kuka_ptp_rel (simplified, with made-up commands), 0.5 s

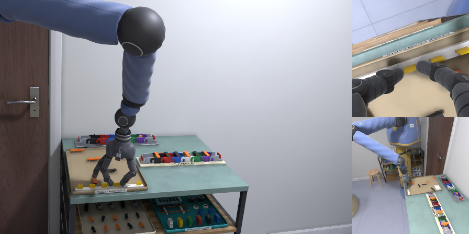R joints 71 83 -112 117 -48 -15 0, 449 -523 37, 4 11 -99, -46 88 8, 55, tips 0 -23 177, 15 18 178, -15 91 178. Torso joints 904. Base. Camera -618 -1372 717, 83 48 -29, 52 -85 10

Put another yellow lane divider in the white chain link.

GRIP(47.4)
SET_thumb({thumb_x 0.0, thumb_y 7.1, thumb_z 1.0})
SET_index({index_x 0.0, index_y -3.0, index_z -0.1})
